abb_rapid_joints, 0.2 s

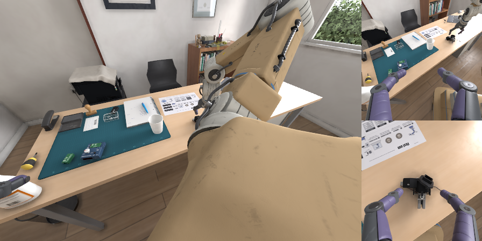R joints 33 129 -69 132 -47 -20 -87, 125 -639 90, 7 -41 -91, -98 -18 0, 80, tips 0 -48 146, 0 48 147. L joints 143 22 -126 115 -1 13 -147, 375 -48 329, 14 -81 -58, -99 -17 -2, 67, tips 0 42 146, 0 -42 146. Torso joints 394. Camera 61 -80 530, 27 -69 -67, -93 -36 0
T_ROB_R: MoveAbsJ [33.2,128.7,-69.2,132.4,-46.6,-19.5,-87.0], vmax, fine, tool0;
T_ROB_R: g_MoveTo 79.7;
T_ROB_R: Set_thumb [0.0,-48.4,146.0];
T_ROB_R: Set_index [0.0,47.9,146.5];
T_ROB_L: MoveAbsJ [142.7,21.6,-126.1,114.7,-1.3,13.1,-147.3], vmax, fine, tool0;
T_ROB_L: g_MoveTo 67.2;
T_ROB_L: Set_thumb [0.0,42.3,145.5];
T_ROB_L: Set_index [0.0,-41.5,146.5];
Set_torso [394.0];

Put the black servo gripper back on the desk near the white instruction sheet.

T_ROB_R: MoveAbsJ [33.1,127.1,-70.5,132.4,-45.9,-21.9,-86.8], vmax, fine, tool0;
T_ROB_R: g_MoveTo 79.8;
T_ROB_R: Set_thumb [0.0,-48.2,145.9];
T_ROB_R: Set_index [0.0,48.1,146.5];
T_ROB_L: g_MoveTo 67.7;
T_ROB_L: Set_thumb [0.0,42.4,145.5];
T_ROB_L: Set_index [0.0,-41.9,146.5];
